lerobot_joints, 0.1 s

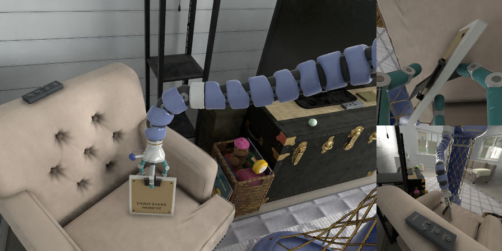R joints 12 18 -18 5 3 -28 82, 753 128 317, -17 35 -92, 41 -83 -39, 61, tips 0 -39 147, 33 20 147, -33 19 147. Torso joints 511. Camera 384 729 1202, 29 -71 -64, -89 -44 9
{"j1.pos": 12.2, "j2.pos": 18.5, "j3.pos": -17.8, "j4.pos": 5.0, "j5.pos": 3.3, "j6.pos": -27.8, "j7.pos": 81.9, "grip.pos": 43, "thumb_x.pos": 0.0, "thumb_y.pos": -38.9, "thumb_z.pos": 146.8, "index_x.pos": 33.1, "index_y.pos": 19.6, "index_z.pos": 146.8, "middle_x.pos": -33.2, "middle_y.pos": 19.5, "middle_z.pos": 146.5, "t1.pos": 510.8}

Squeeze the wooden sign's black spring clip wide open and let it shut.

{"j1.pos": 9.7, "j2.pos": 19.9, "j3.pos": -13.2, "j4.pos": 3.3, "j5.pos": 20.3, "j6.pos": -27.8, "j7.pos": 74.1, "grip.pos": 46, "thumb_x.pos": 0.0, "thumb_y.pos": -40.3, "thumb_z.pos": 146.8, "index_x.pos": 34.4, "index_y.pos": 20.4, "index_z.pos": 146.8, "middle_x.pos": -35.0, "middle_y.pos": 20.4, "middle_z.pos": 146.5, "t1.pos": 510.7}
